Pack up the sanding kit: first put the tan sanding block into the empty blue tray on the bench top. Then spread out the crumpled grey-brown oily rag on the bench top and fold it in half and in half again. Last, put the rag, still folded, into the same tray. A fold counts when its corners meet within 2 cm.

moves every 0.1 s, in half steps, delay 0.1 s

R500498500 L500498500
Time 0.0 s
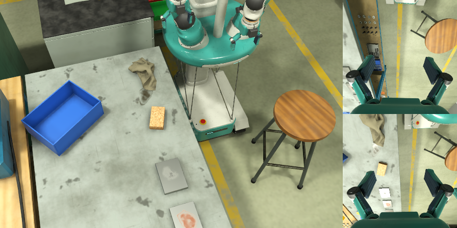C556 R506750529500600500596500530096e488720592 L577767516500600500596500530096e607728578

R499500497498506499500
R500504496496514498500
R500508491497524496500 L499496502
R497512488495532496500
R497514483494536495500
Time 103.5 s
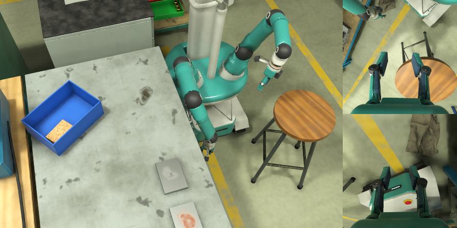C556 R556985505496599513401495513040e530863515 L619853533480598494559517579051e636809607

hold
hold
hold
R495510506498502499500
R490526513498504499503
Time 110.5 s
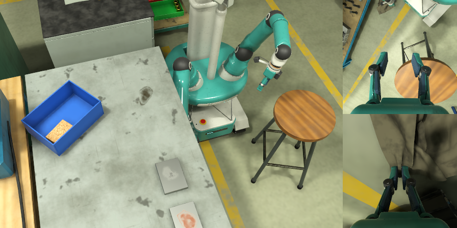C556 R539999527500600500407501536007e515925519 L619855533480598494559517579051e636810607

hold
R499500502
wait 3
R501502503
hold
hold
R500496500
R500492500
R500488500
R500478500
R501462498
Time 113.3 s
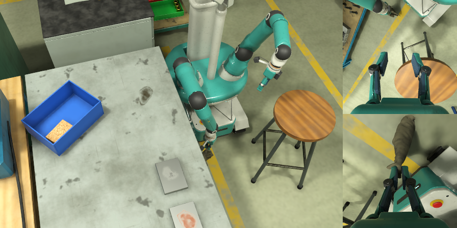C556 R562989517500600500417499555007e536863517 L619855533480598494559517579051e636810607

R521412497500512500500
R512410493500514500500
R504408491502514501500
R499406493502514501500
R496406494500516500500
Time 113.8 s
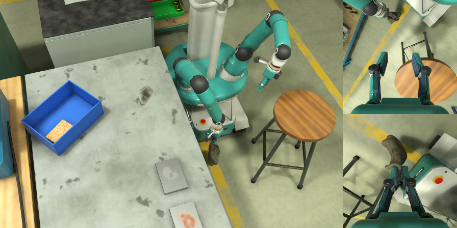C556 R568964516500600500424500565007e536842527 L619855533480598494559517579051e636810607

R494408493500516500500
R494410493502516501500
R496410489502516501500
R497408488500514500500
R497408488500514500500
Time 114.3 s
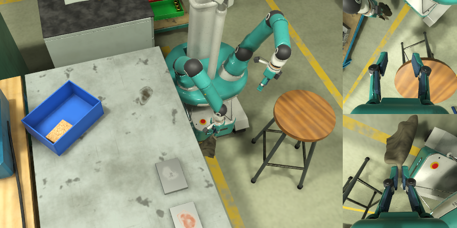C556 R567939513500600500434500576007e528826539 L619855533480598494559517579051e636810607

R493408492502514501500
R489406495502512501500
R486406493500510500500
R484408492500510500500
R484410492500512500500
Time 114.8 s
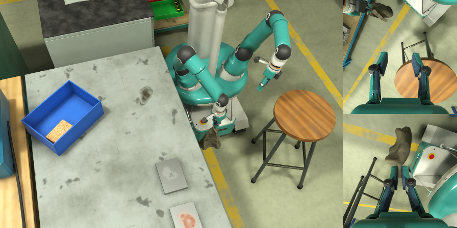C556 R564914511500600500444500583007e519817551 L619855533480598494559517579051e636810607

R485410490502512501500
R483410490502510501500
R483408490499510502500
R485406489499512502500
R488406488500512500500
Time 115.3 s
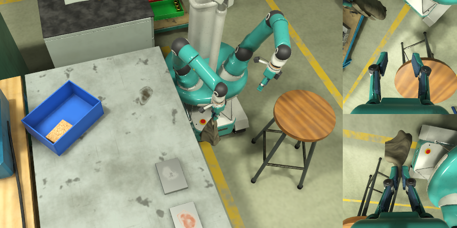C556 R560889508500600500453500588007e512812560 L619855533480598494559517579051e636810607

R484406488502510501500
R480404491502510501500
R484406492500512500500
R486410493499512502500
R490418493499510502500
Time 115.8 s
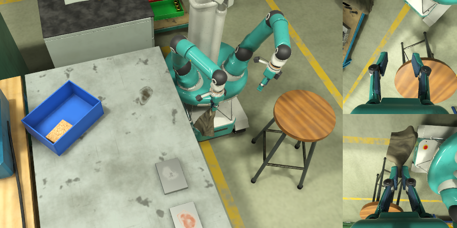C556 R555863506501600500463500593007e511811562 L619855533480598494559517579051e636810607

R492430494500508500500
R491446496502506501500
R493462497501506503500
R496480498
hold
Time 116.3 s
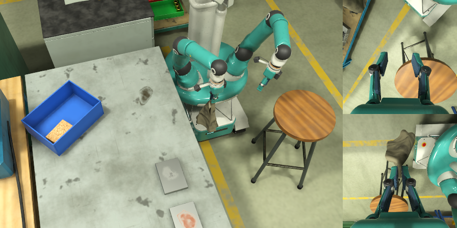C556 R553845504500600500470500595007e515812560 L619855533480598494559517579051e636810607

hold
hold
R500496500
hold
hold
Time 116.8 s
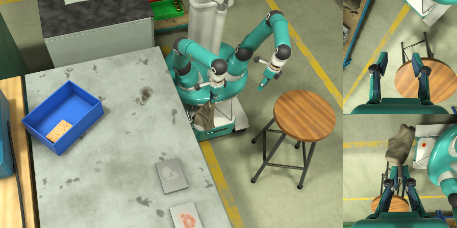C556 R552845504499600500470499595007e515812560 L619855533480598494559517579051e636810607

hold
hold
hold
hold
R500494500 L500494500
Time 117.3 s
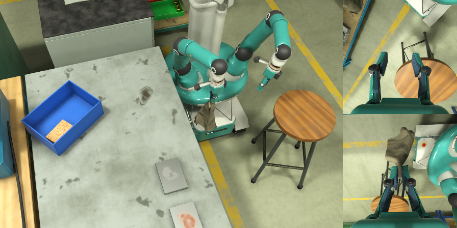C556 R553845504499600500470499595007e515812560 L619855533480598494559517579051e636810607

R500484500e499486502 L500484500e500488500
R499470502e497472501 L499472502e500472500
R499458502e497462501 L499460502e500462500
R500452500e501460498 L500450500e499460497
R500446500e504460497 L500444500e499458497
